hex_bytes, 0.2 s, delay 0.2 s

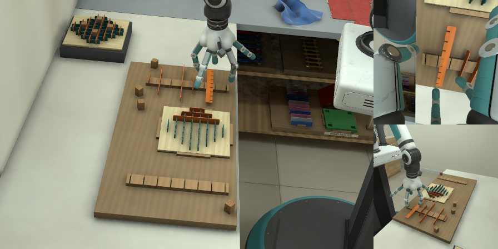R 164 971 1479, 10 99 0, -65 7 76, 93, tips 0 -60 147, 113 -37 129, 30 42 147, -30 41 147, -113 -36 129. Camera 1068, 5 63 78, 100 -7 0

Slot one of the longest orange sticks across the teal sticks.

81E81281C7EF85DBA59EC8008598008008008007CC7B68018347B8801800800800
